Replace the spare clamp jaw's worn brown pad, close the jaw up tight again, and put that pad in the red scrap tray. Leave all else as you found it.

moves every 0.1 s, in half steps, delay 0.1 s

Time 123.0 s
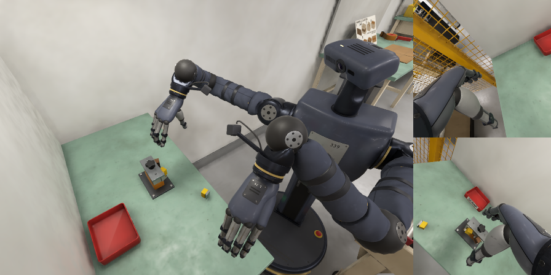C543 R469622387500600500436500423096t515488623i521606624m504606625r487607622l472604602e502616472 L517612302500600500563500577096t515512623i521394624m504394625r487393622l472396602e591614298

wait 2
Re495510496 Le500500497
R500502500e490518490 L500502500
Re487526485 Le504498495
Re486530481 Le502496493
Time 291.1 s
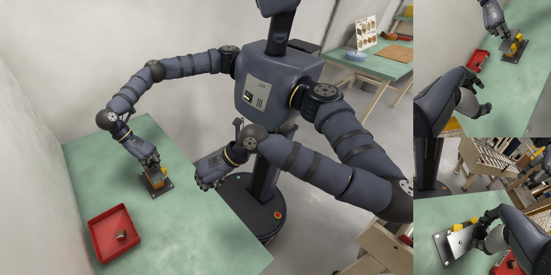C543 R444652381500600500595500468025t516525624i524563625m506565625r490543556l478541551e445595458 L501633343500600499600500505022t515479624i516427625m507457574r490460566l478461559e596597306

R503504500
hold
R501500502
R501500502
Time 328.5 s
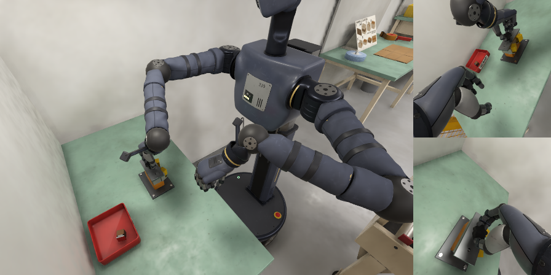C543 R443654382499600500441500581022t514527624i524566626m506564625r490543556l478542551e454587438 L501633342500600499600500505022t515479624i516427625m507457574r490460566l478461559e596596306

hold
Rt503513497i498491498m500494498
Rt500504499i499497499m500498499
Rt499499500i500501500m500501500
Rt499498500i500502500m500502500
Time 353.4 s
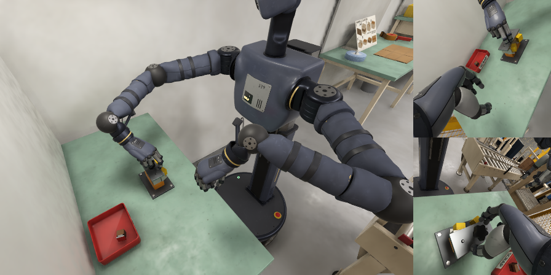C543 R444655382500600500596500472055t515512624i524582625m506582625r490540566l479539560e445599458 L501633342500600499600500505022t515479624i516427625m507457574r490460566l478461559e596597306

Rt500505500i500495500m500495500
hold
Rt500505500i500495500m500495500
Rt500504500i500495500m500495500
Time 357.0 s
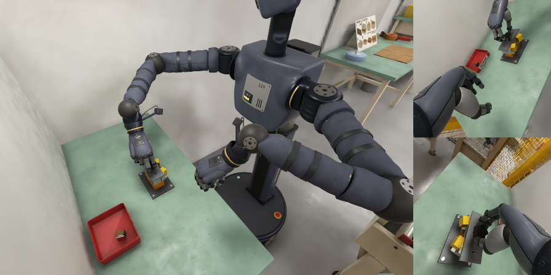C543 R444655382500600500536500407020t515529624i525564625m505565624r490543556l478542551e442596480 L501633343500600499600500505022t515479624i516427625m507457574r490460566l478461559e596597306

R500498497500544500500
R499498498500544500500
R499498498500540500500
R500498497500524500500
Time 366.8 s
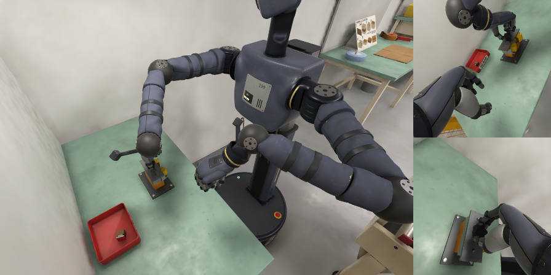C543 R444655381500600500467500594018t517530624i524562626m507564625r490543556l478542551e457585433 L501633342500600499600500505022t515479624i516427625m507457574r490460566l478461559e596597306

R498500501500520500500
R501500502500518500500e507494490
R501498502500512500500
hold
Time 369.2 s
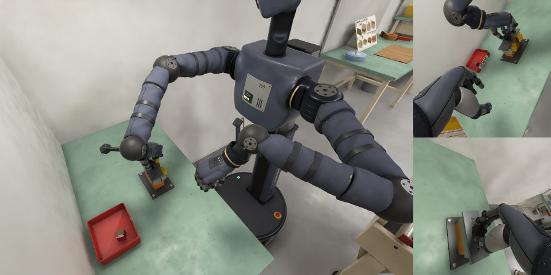C543 R444655381500600500508500600015t516531624i530558625m507564625r490543556l478542551e465578425 L501633342500600499600500505022t515479624i516427625m507457574r490460566l478461559e596597306

R498498501t503510497i496494498m499496498
Rt501499500i501501500m500501500
Rt501498500i501503500m500502500
Rt501497500i501504500m501503500
Rt501497500i501504500m500504500 L498500501
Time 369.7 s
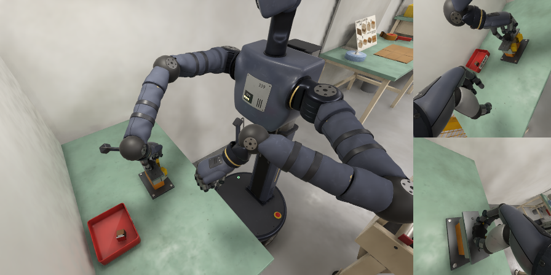C543 R444655381500600500508500600021t514528624i530561625m507566626r490543556l478542551e465578425 L501633342500600499600500505022t515479624i516427625m507457574r490460566l478461559e596597306

Rt501489500i499514500m500512500r500498504l500499504
Rt501480500i498519500m499518500r500499504l500499503
Rt500484500i496517500m499513500r500498507l501498506
Rt500492500r500500504l500500503
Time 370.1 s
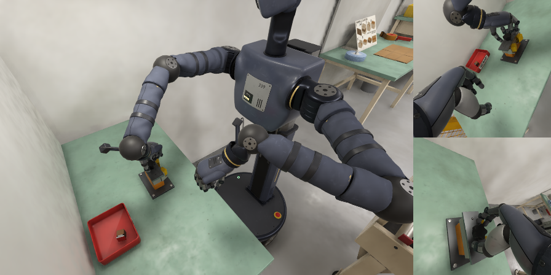C543 R444654381500600500508500600050t515514625i529577625m507581626r490542559l478540554e464578425 L501633342500600499600500505022t515479624i516427625m507457574r490460566l478461559e596597306

Ri496504500r500500503l500500503
Rt500501500i497501500r500500502l500500502
Rr500500502
hold
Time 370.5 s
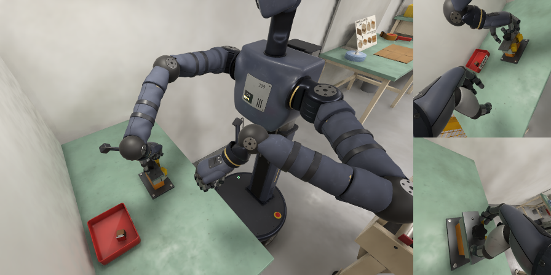C543 R444654381500600500508500600058t515510624i524583625m506584626r490541564l478540558e464578425 L501633342500600499600500505022t515479624i516427625m507457574r490460566l478461559e596597306

Rr500500502l501500501
hold
Rr500499501
Rl500499501
hold
R500500503500494500500
R500500503500466500500e489494513
R500500500500438500500e483490525
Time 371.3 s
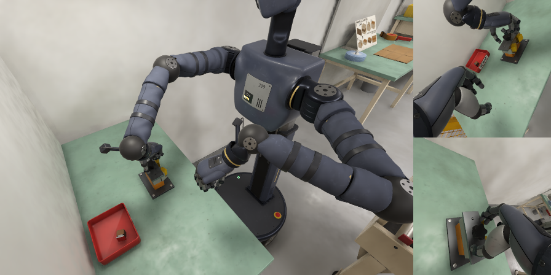C543 R444655381500600500506500600058t515510624i524583625m506584626r490540566l478539560e464578425 L501633342500600499600500505022t515479624i516427625m507457574r490460566l478461559e596597306

R500500500500424500500
R501498502500420500500
R501498502500420500500e480478537
R501500502500420500500e467496546
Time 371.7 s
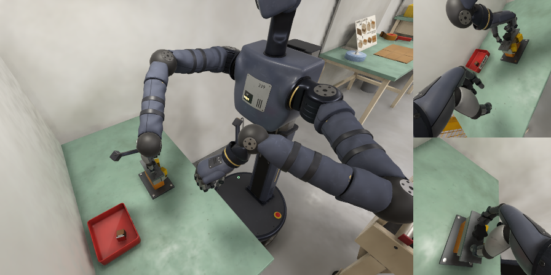C543 R443655382500600500456500590058t515510624i524583625m506584626r490540566l478539560e461574430 L501633342500600499600500505022t515479624i516427625m507457574r490460566l478461559e596597306

R498500501500422500500e463502552
R498498501498422501500e466502555
R500500500498420501500
R502498499500420500500
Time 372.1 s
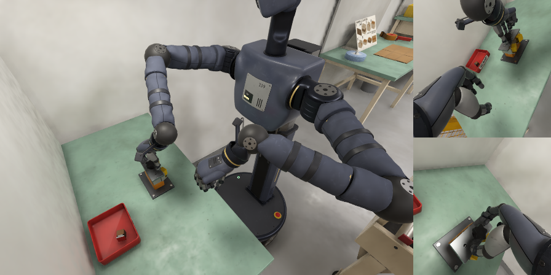C543 R443654381500600500413500550058t515510624i524583625m506584626r490540566l478539560e454573441 L501633342500600500600500505022t515479624i516427625m507457574r490460566l478461559e596597306

R503498500500422500500
R501502502500422500500e482482560
R500502503500422500500
R498500501500420500500
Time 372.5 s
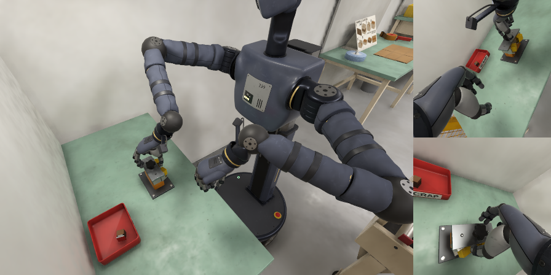C543 R444654381500600500400500493058t515510624i524583625m506584626r490540566l478539560e450570453 L501633342500600500600500505022t515479624i516427625m507457574r490460566l478461559e596597306

R498500501499420498500e484496569
R498500501499422498500
R500500503499422498500e485516568
R498500501498426501500
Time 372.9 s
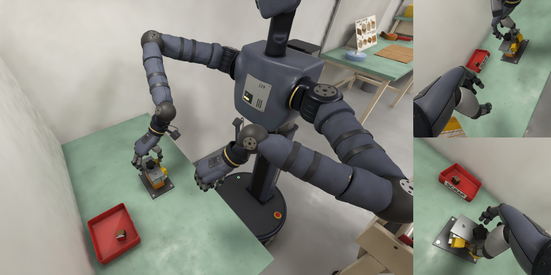C543 R444655381500600501421500438058t515510624i524583625m506584626r490540566l478539560e447569467 L501633342500600499600500505022t515479624i516427625m507457574r490460566l478461559e596597306

R498500501498454501500
R498500501499484498500
hold
hold
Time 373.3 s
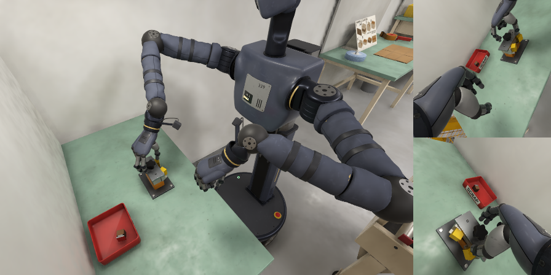C543 R444655381499600500448500415058t515510624i524583625m506584626r490540566l478539560e445571475 L501633343500600499600500505022t515479624i516427625m507457574r490460566l478461559e596597306

R500500500500500500500
hold
hold
Rt500504500i500495500m500495499
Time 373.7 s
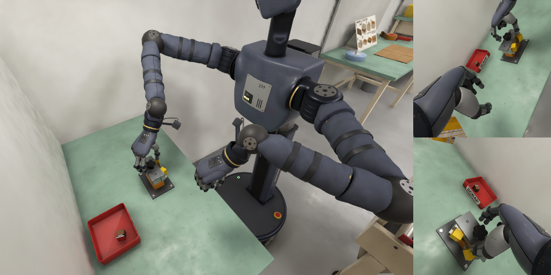C543 R444655381500600500448500415058t515510624i524583625m506584626r490540566l478539560e445571475 L501633342500600499600500505022t515479624i516427625m507457574r490460566l478461559e596597306

Rt500505500
Rt500505500i500495500m500495500
Rt500504500i500495500m500495500
Rt500504500i500495500m500495500
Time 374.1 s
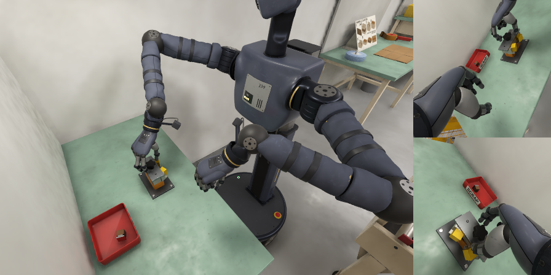C543 R444655381500600500448500415049t515514624i524579625m506579625r490540566l478539560e445571475 L501633342500600499600500505022t515479624i516427625m507457574r490460566l478461559e596597306

Rt500504500i500495500m500495500
Rt500504500i500495500m500495500
Rt500504500i500495500m500495500
Rt500504500i500495500m500495500
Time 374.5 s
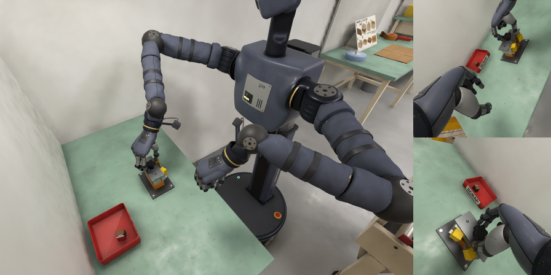C543 R444655381500600500448500415039t515519624i524572625m506573625r490540566l478539560e445571475 L501633342500600499600500505022t515479624i516427625m507457574r490460566l478461559e596597306

Rt500504500i500495500m500498500
Rt500505500i500495500m500501500
Rt500505500i499500500
Rt500505500
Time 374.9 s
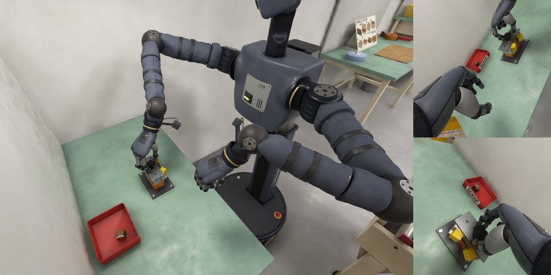C543 R444655381500600500448500415031t515523624i524568626m506570626r490540566l478539560e445571475 L501633342500600499600500505022t515479624i516427625m507457574r490460566l478461559e596597306

Rt500502500
Rt501512497i499490498m500493498r500500499l501501499
R500500500t502525491i498483495m500486495r500500497l501500497
Rt504534485i498478493m500481493
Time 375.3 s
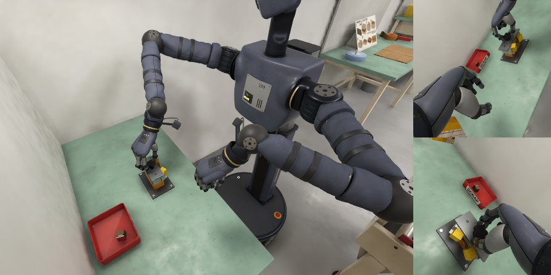C543 R444655381500600500448500415028t515527625i524568626m506571625r490540566l479539560e445571475 L501633342500600499600500505022t515479624i516427625m507457574r490460566l478461559e596597306

Rm500484494r500500497l501500497
Rt504533486m500483493r500500497l501500497
Rt503526490i497487496m500486495
Rt503523492i497488497m500488496r500500497l500500498
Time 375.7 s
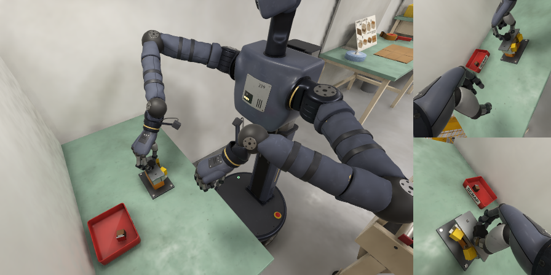C543 R444655381500600500448500415022t515529624i525564625m506568625r490540562l479539555e445571475 L501633343500600499600500505022t515479624i516427625m507457574r490460566l478461559e596597306

Rt503526490i496486496m499486495r500501497l500500498
Rt503525491i497487496m499487496l500500498
R502498499500506500500t503523492i497488496m500488496r500501497l500501498 L502500499
R500500497500514500500
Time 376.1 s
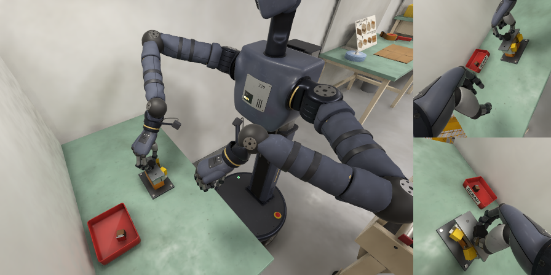C543 R444655381500600500447500415022t515529624i524564625m505568625r490541559l479539553e445571475 L501633342500600499600500505022t515479624i516427625m507457574r490460566l478461559e596597306

R500500497500520500500r500501498
R500500500500524500500t505526491i498487496l500501499
R500500500500520500500t507529489i497486495m500486495r500501499 L500500500
Rt508532486i497485494m499484493r500502499l500501499
